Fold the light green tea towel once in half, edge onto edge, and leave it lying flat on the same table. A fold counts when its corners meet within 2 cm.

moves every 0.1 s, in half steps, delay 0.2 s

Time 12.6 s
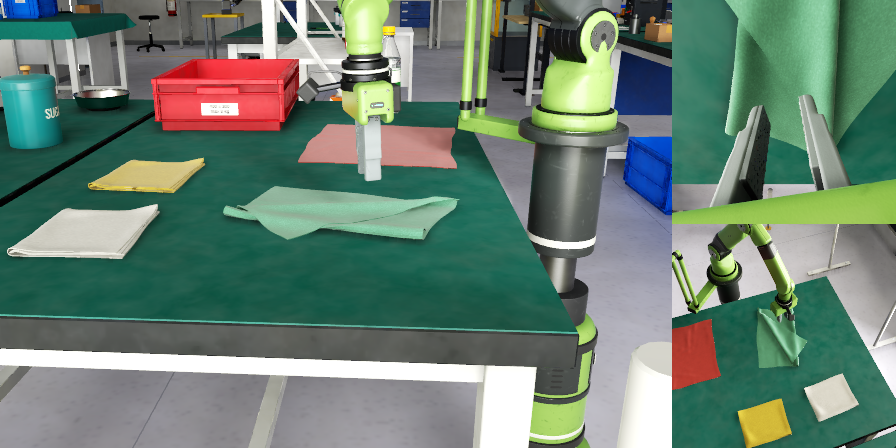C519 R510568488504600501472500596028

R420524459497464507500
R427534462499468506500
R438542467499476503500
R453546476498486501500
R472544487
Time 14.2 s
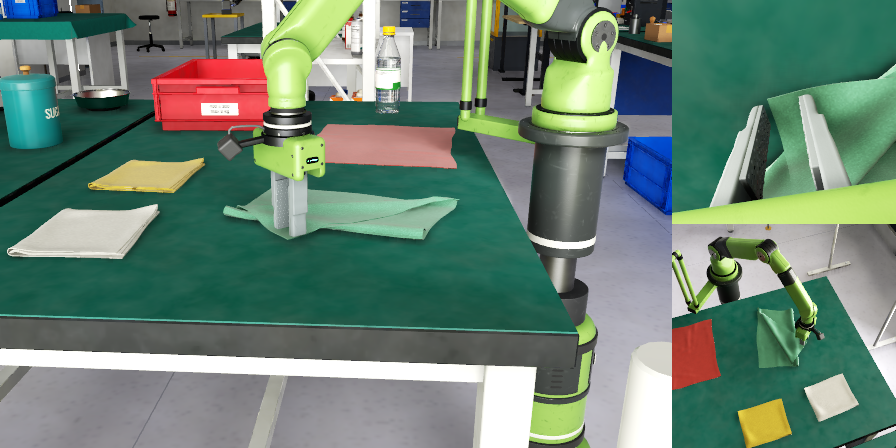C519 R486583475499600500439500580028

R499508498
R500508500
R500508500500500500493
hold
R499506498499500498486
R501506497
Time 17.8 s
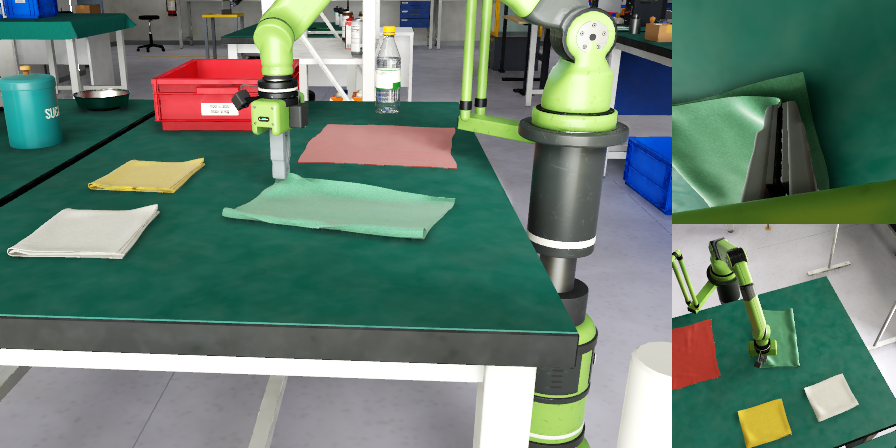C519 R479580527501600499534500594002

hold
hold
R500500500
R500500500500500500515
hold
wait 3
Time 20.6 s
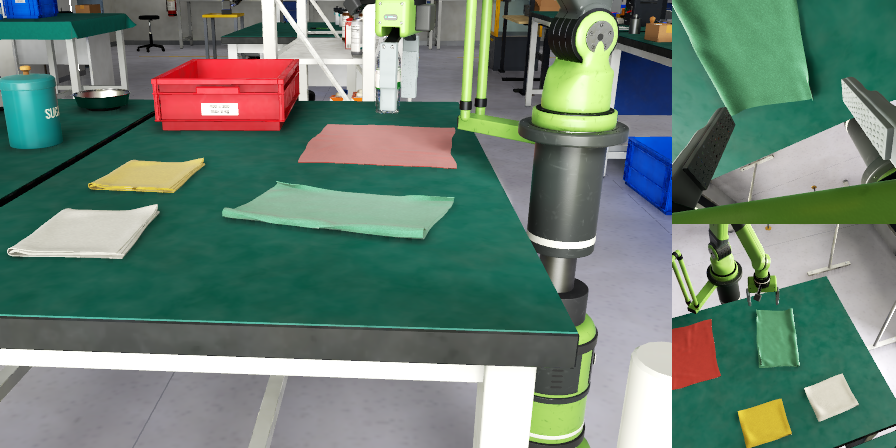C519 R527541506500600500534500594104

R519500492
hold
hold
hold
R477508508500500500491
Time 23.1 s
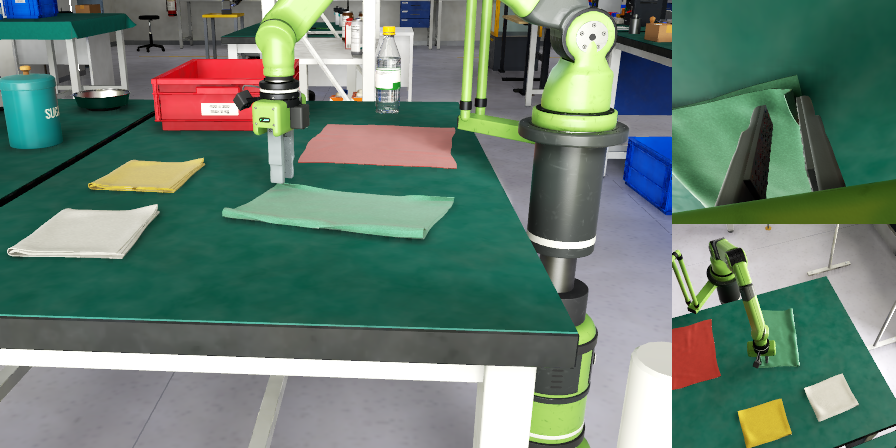C519 R479580528500600500535500594024

R503520501
R501520502
R500514500499500498492
hold
R500504500500500500485
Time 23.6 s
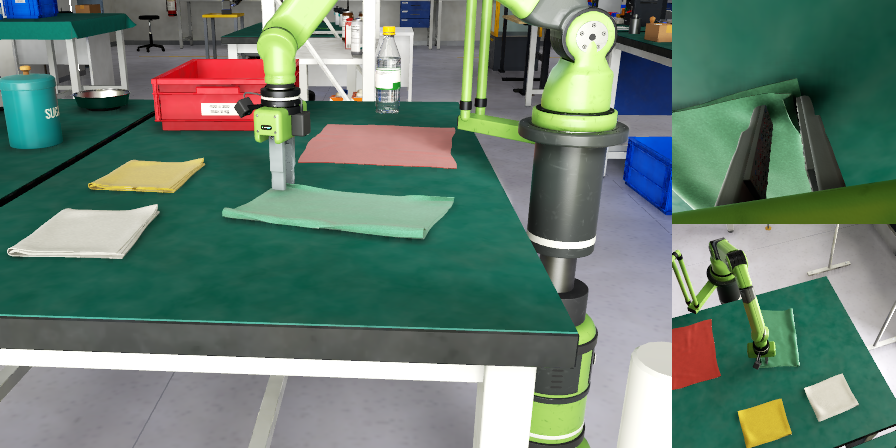C519 R479583528500600500534500594024

hold
R500502500500500500492
R500502500
R500504500500500500495
hold
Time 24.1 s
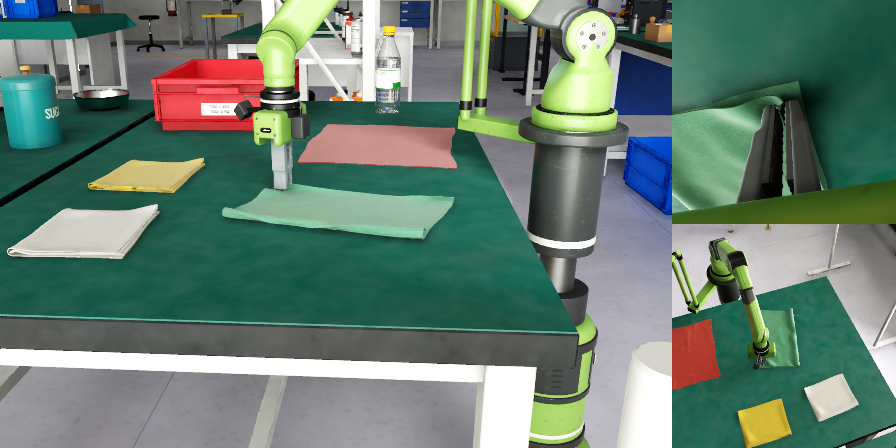C519 R479584528500600500534500594006

hold
R499498503
R498496508
R497496514
R495498518
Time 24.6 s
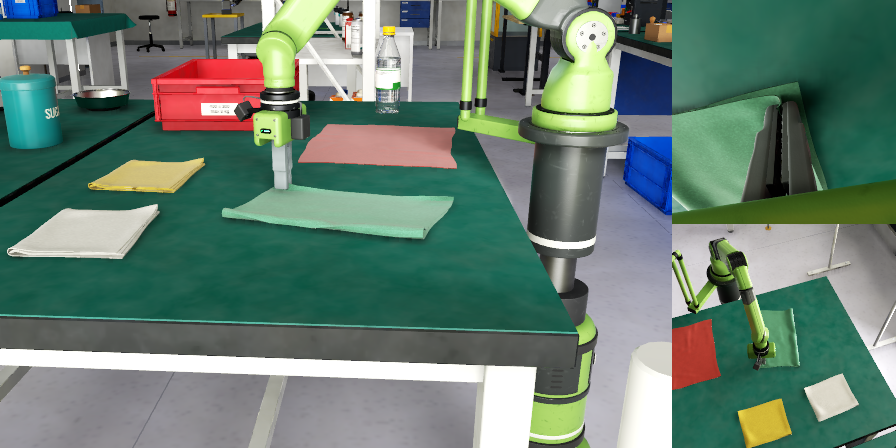C519 R479584529500600500534500594002

R497498514
hold
hold
hold
R499498498500500500515
R501496497500500500522
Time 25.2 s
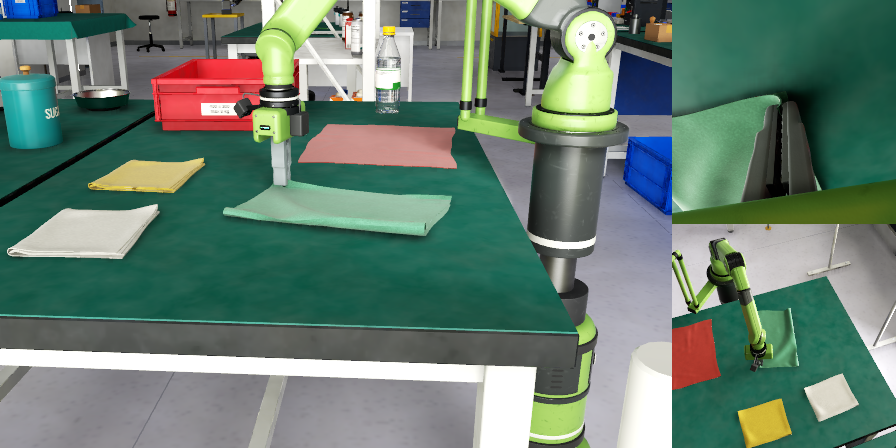C519 R479583532500600500534500594002

R501492497
R502484499500500500516
R503464498
R511444495500500500513
R527424487
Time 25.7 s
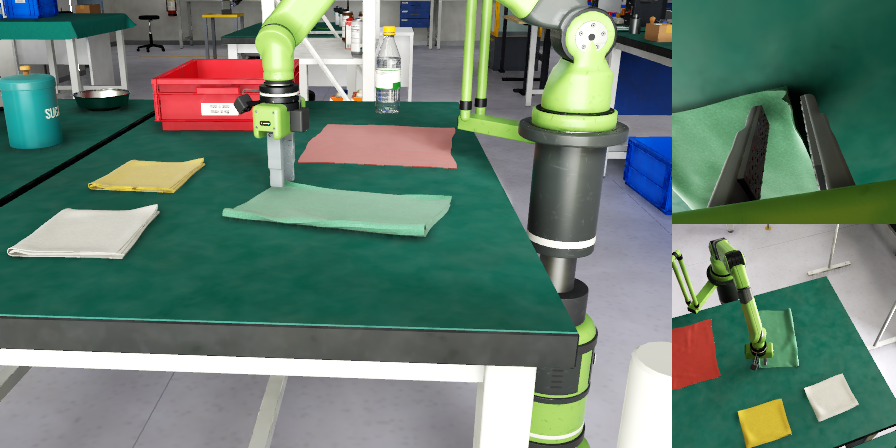C519 R479579531500600500534500594031

R542412477500500500519
R560412468
R573420462500500500519
R581430459
R586436456501500497518
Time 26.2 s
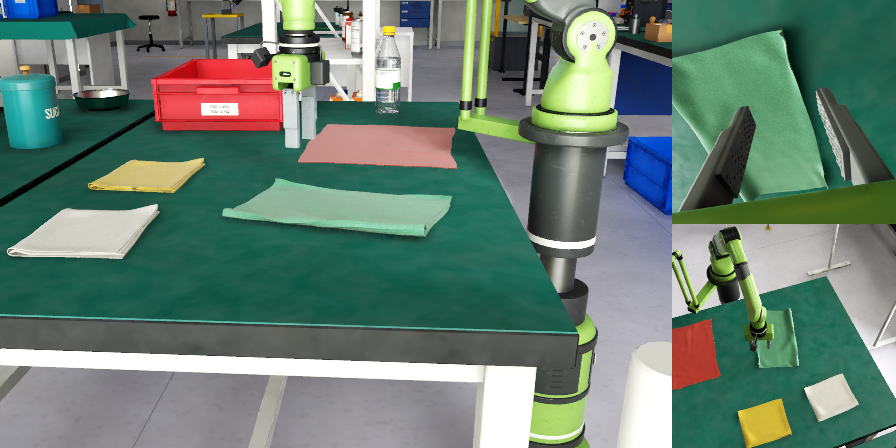C519 R489560526500600500534500594060

R591444452
R592452451499502498519
R597460451
R597466451500500500514
R594474450
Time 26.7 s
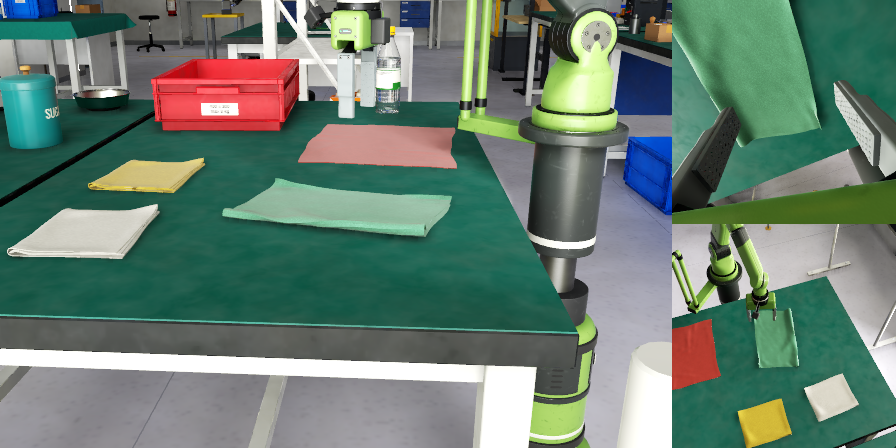C519 R512545514499600500534500594095

R587482455
R571490463
R553496472
R530500483
R510500493
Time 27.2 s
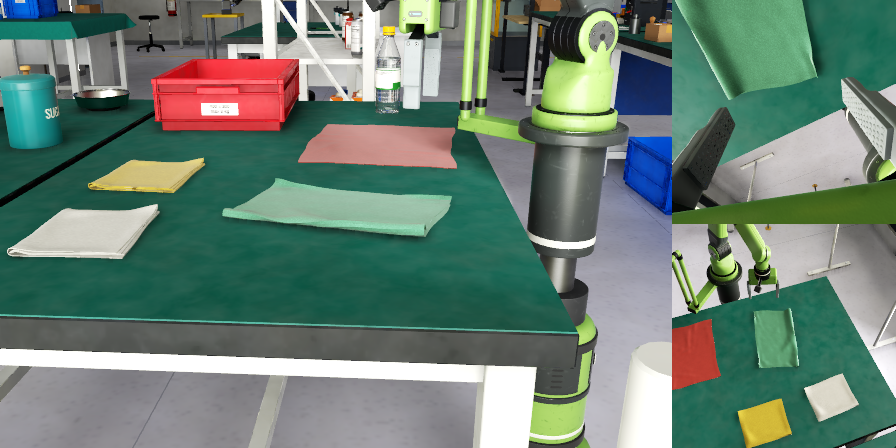C519 R534540503499600500534500594104

hold
hold
hold
R508522512499500496484
R515546523500500493460
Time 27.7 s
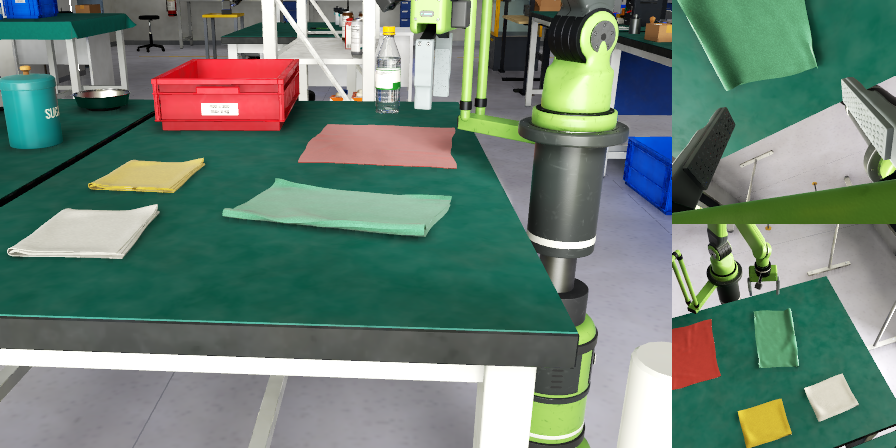C519 R536540502500600500534500594104

R523572535500500488460
R524590537498500487460
R523602535498500487460
R520602527500500488460
R516594521501500490460
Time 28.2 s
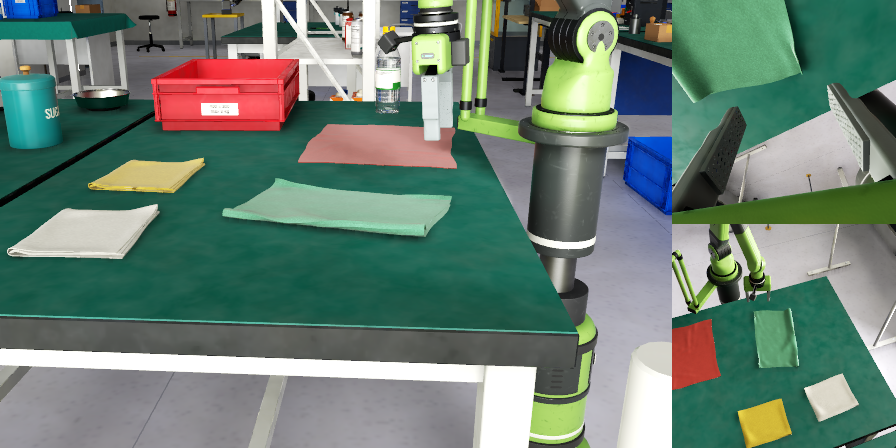C519 R541559510510600499534498594064

R510584512500500493500
R504566507
R502548503
R500522500
R500506500
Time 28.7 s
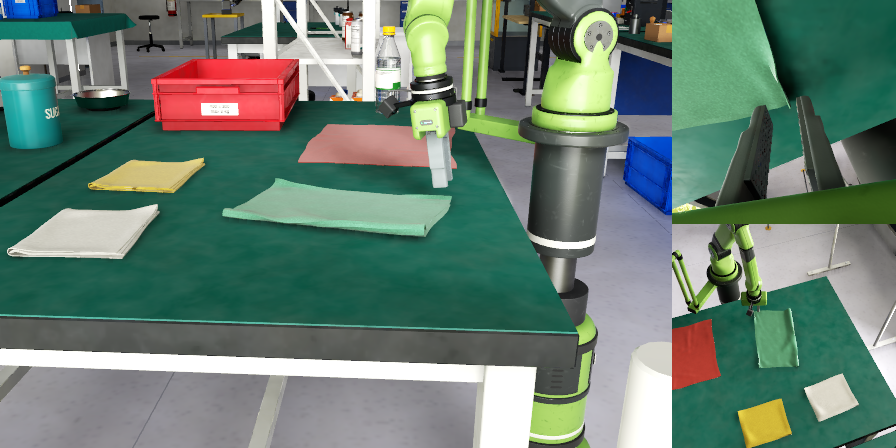C519 R544578513515599499534496594024

hold
hold
R496510498
R495518496
R497518495498500501500
R499512498498502501492
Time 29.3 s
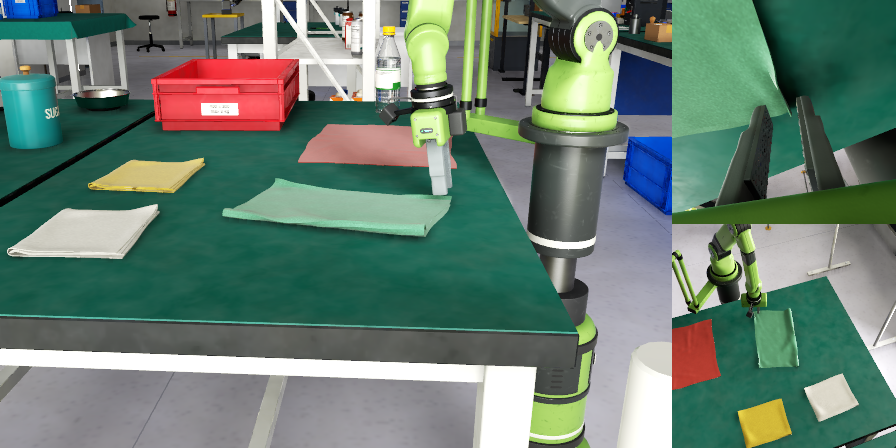C519 R544581513515599499534496594024

R500506500
R500504500500500500487
hold
R500502500500500500495
R500502500500500500492
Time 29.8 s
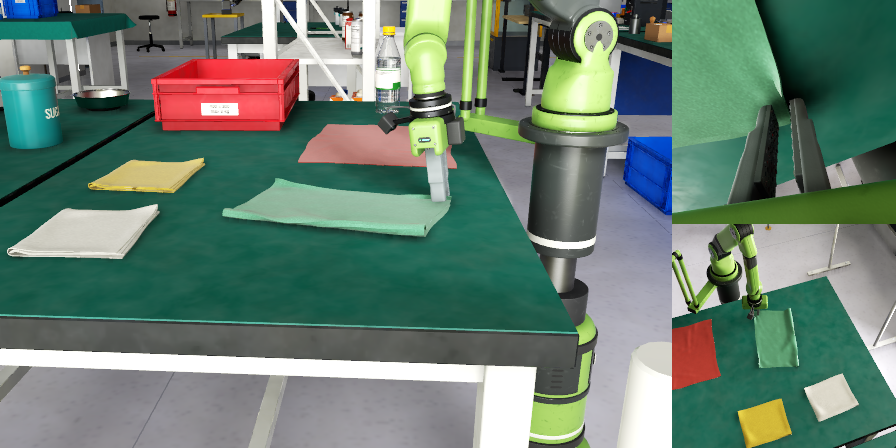C519 R543584512514599498535497594009

R500504500
R500502500
hold
R501500497
R499500496
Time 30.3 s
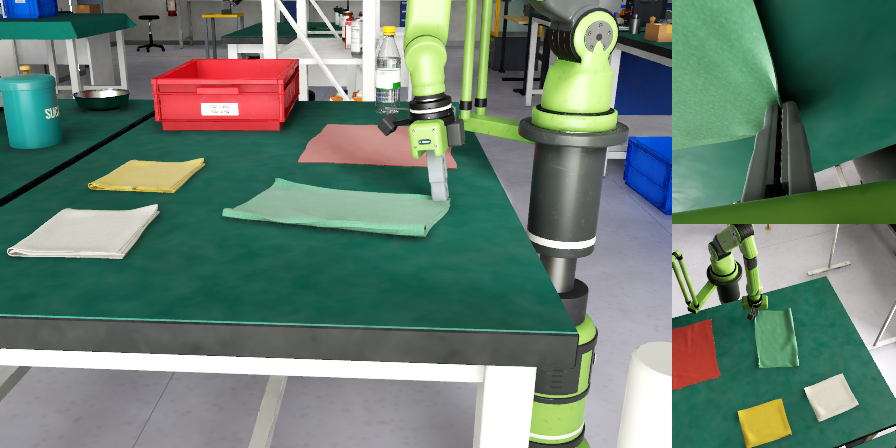C519 R543584512515599498534497594001

R498498494
R497498492
hold
R499500498
hold
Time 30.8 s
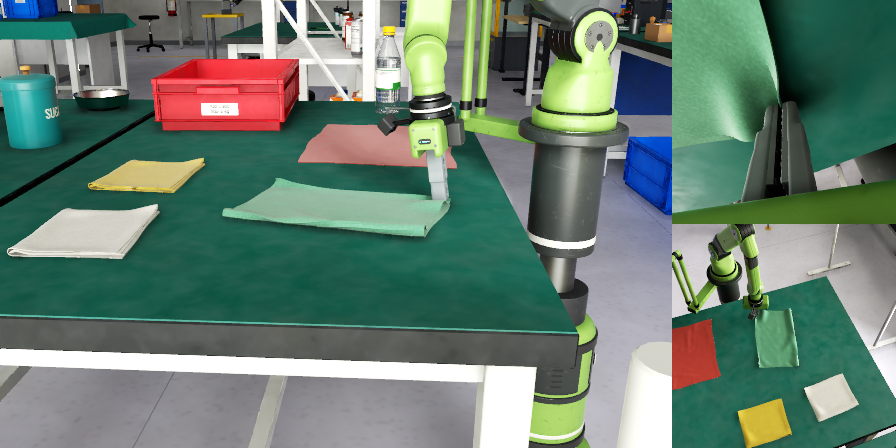C519 R543584511514599498534496594001

hold
R499498498500500500515
R498496494500500500522
R497490492
R498482494500500500534
R497466495501500502500
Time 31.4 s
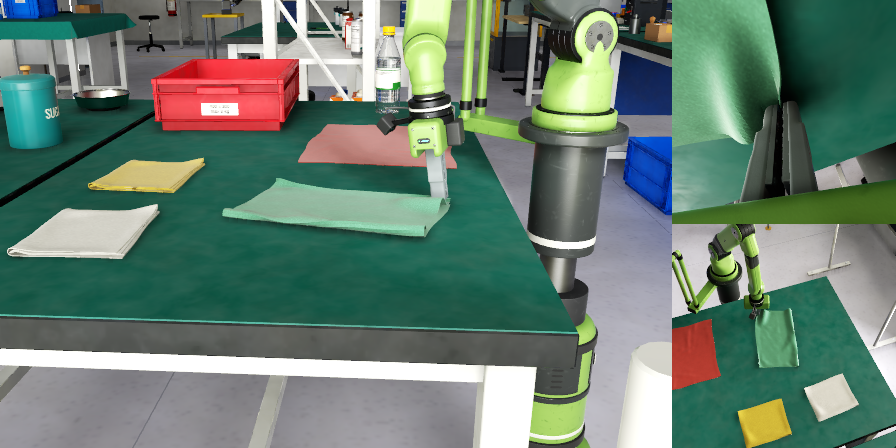C519 R543583510515599498534497594005

R495446496502500506537
R494424494501500509500
R493406493501500509537
R490398488502500511500
R485398481500500512530
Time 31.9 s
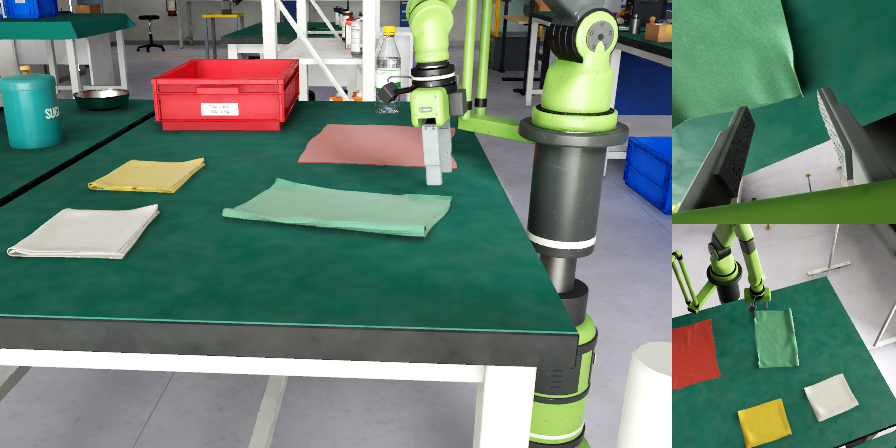C519 R541567508509600499535498594072

R483404478499500510500
R482412476501500509514
R486430478
R489450483
R493472490500498500500
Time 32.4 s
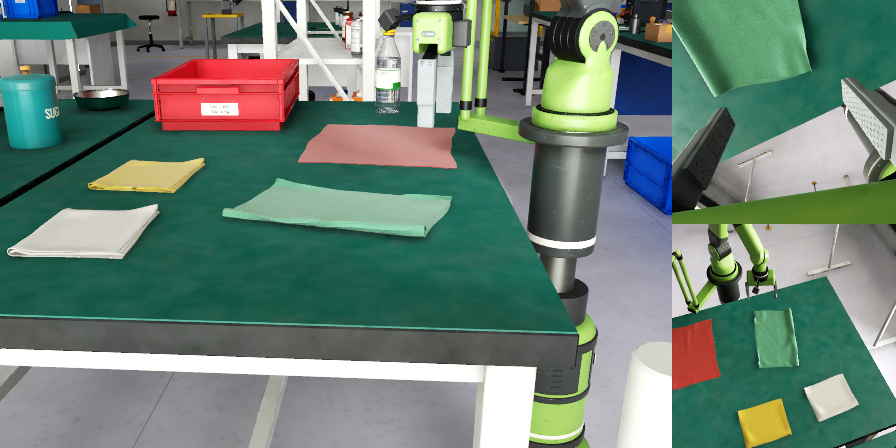C519 R538544504500600500535500594104

hold
R499500498500500500500
hold
hold
hold
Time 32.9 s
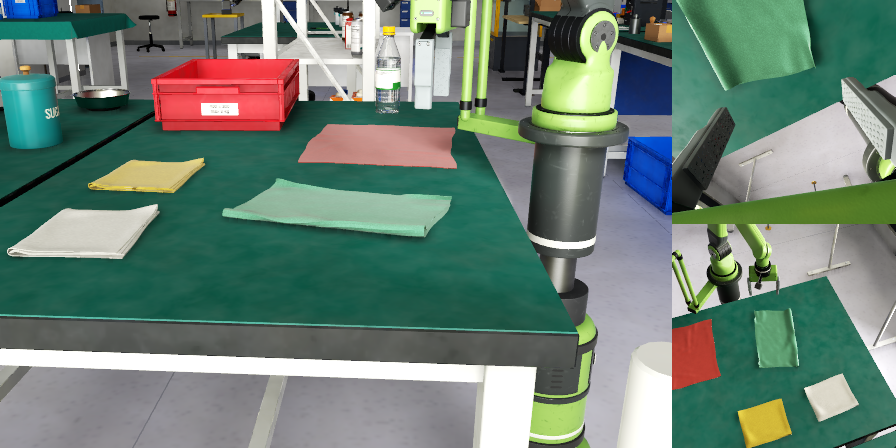C519 R536539502500600500534500594104

hold
hold
hold
hold
hold
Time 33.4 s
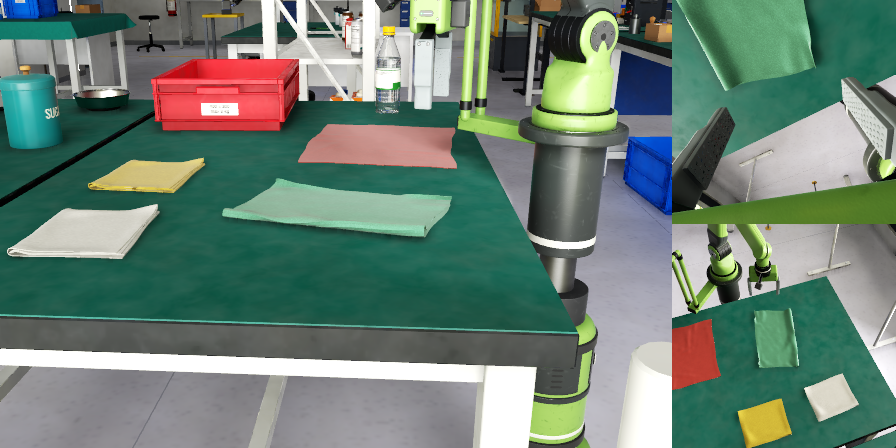C519 R536540502500600500534500594104

hold
hold
hold
hold
hold
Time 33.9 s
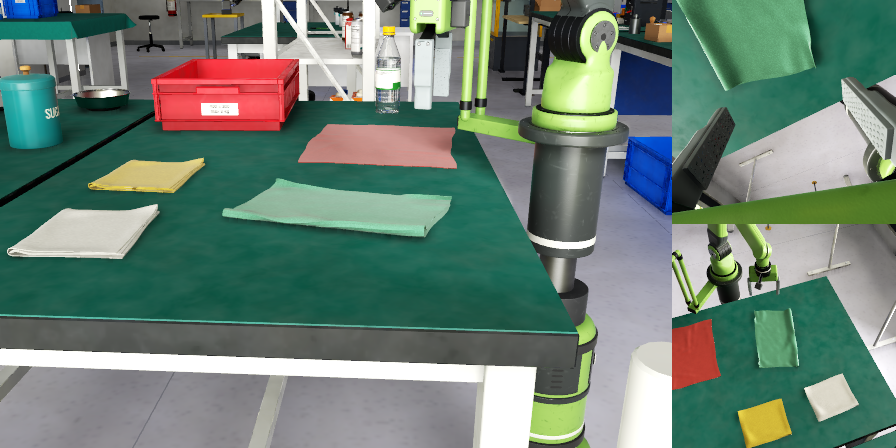C519 R536540502500600500534500594104

done
